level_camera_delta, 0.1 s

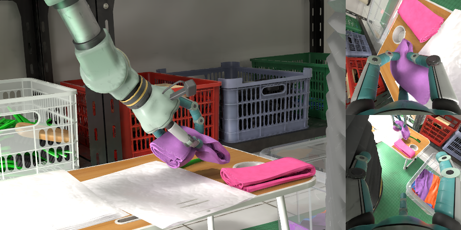R 456 139 880, -81 46 38, 53 25 81, 142, tips 0 -82 147, 71 41 147, -71 41 147. L 30 245 1043, 64 65 42, 26 33 -91, 18, tips 0 17 145, 14 -9 145, -16 -9 145. Camera 594, -1 19 98, 100 5 0

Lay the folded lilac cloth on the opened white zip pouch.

R500498500500500500500 L445501471500495500485t500495498i495503498m506503497
